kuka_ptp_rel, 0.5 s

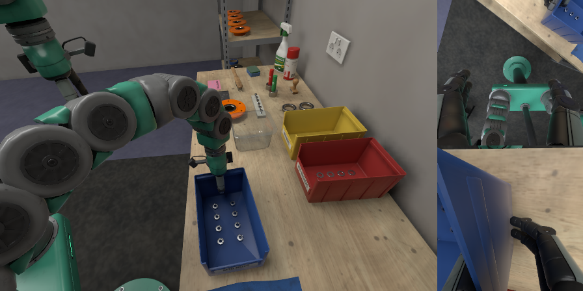R joints 0 14 -14 14 14 29 -47, 640 -59 941, -8 -16 -98, 45 87 -18, 0, tips 0 -9 145, 12 7 146, -12 7 146. L joints -13 0 0 17 0 37 99, 417 130 1251, 0 0 -100, -6 -100 0, 126, tips 0 75 145, 12 -74 147, -12 -74 147. Camera 458 -369 1484, 38 61 -70, 81 -59 -8

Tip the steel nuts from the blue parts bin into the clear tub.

R: PTP_REL {A1 0.26, A2 -0.23, A3 0.40, A4 -1.03, A5 -0.50, A6 1.57, A7 0.15}
R: GRIP(0.5)
R: SET_thumb({thumb_x 0.0, thumb_y 18.6, thumb_z -15.7})
R: SET_index({index_x 0.0, index_y -14.8, index_z -9.8})
R: SET_middle({middle_x 0.0, middle_y -14.9, middle_z -9.8})
